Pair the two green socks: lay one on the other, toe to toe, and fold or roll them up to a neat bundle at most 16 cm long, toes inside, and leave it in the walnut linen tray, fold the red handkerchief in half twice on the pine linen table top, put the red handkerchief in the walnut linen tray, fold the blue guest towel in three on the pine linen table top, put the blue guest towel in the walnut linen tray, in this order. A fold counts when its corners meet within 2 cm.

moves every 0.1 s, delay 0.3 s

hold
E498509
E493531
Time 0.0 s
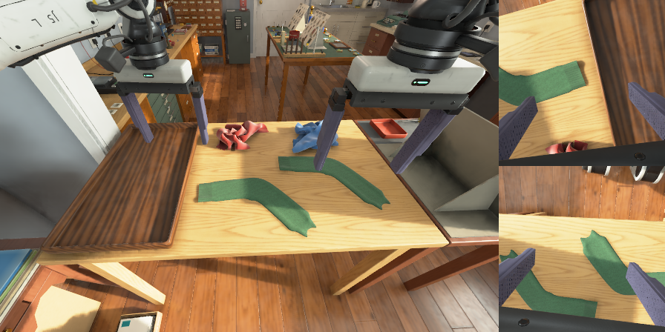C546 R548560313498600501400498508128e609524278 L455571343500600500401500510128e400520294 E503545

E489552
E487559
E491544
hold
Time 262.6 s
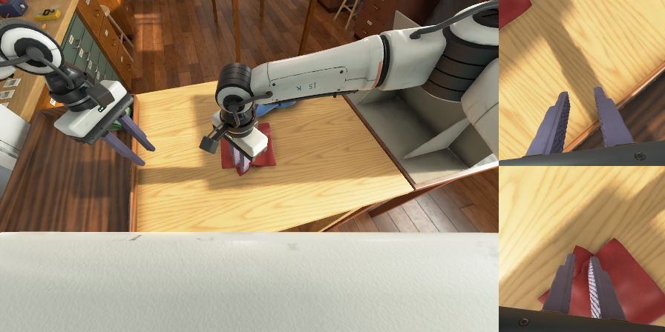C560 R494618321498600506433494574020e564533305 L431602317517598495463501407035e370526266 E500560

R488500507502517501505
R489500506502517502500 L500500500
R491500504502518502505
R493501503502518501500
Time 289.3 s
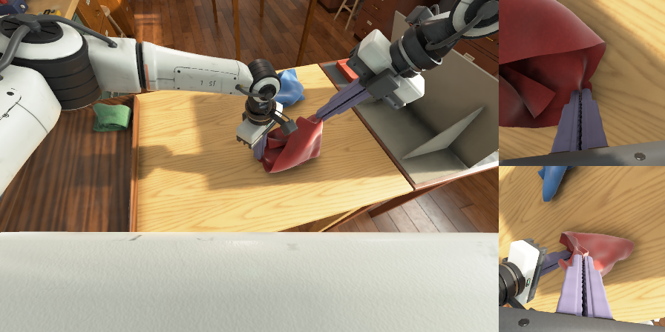C560 R541583330459589519580545460002e624526268 L507625332502600502434503425002e438536307 E500560

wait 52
R501499501499502498500 L497500498499498501500
R501498501498504497500 L495494496499496501500
R500497501498504496500 L493488496500496501500
R500497500498504496500 L492483496500496501500
R500496500498504496500 L492481496499495500500
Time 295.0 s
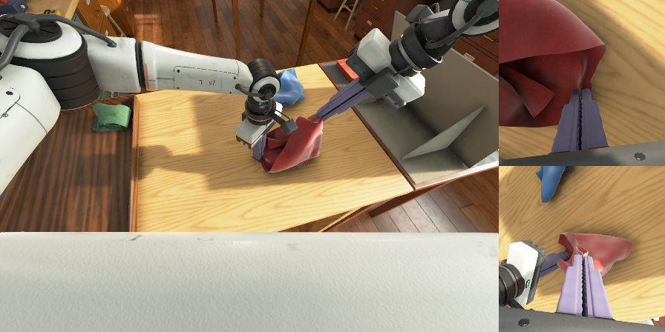C560 R541582330461590519580543458002e624526269 L506625331501600501435502424002e438536306 E500560

R500496500498504496500e493489507 L492480495499495500500
R499495499498504496500 L490479496499495501500
R499494499498504496500 L489478497499496501500
R499493500498505496500 L489478497500495500500e488483497
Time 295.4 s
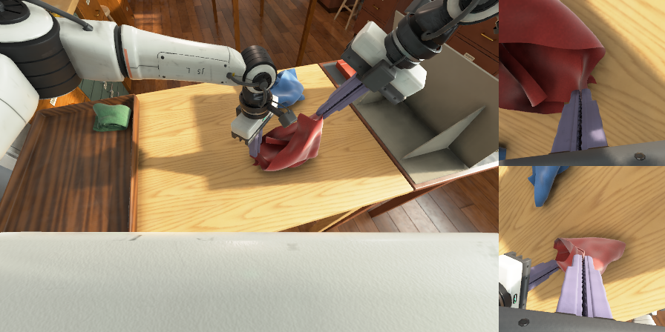C560 R541581330468593518579537452002e622524272 L503617329501600501441501419002e434531306 E500560

R498493501498506497500 L489478498502494500500
R497491501499507498500 L486476499503494500500
R495489501499507498500 L484475500503494500500
R494488502499507497500 L482474500503494500500
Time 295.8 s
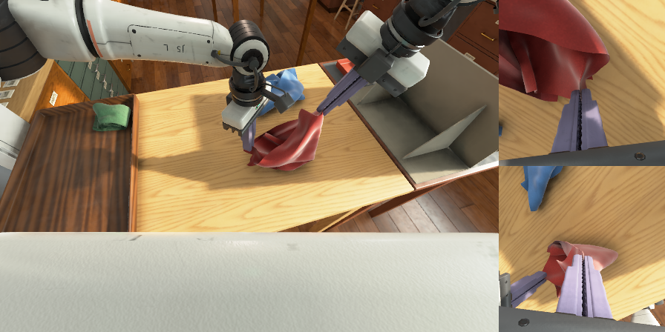C560 R540577330475595518578531445002e619519275 L498607328500600501447502415002e429524305 E500560

R493487503499507497500 L481473500503494499500
R493487502499507497500 L480472500503494499500
R493486502500507498500 L479471500503495500500
R492486502500507498500 L477472500503495500500
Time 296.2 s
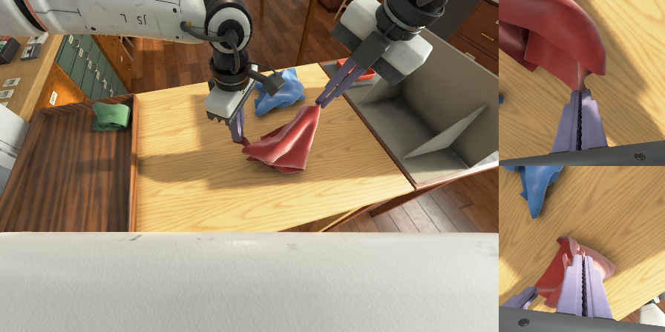C560 R538572331480596519572527437002e615515278 L491595328501600507455506411002e421517303 E500560

R491486503499506497500 L476473499502494500500
R491487503499506497500 L476474500502494500500
R491487503499507497500 L477475501503494500500
R491487502499507498500 L478476501503494500500e481487485
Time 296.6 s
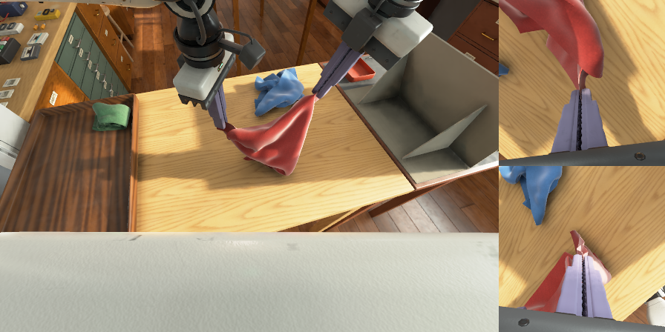C560 R534566332486597520566524429002e610511281 L481583328501599512463511408002e410510298 E500560

R490488503500507498500 L478477502503494500500
R489488505502507499500 L477479504504495499500
R488489506504506500500 L477480507506496499500
R485488508505505501500 L476479509506497499500
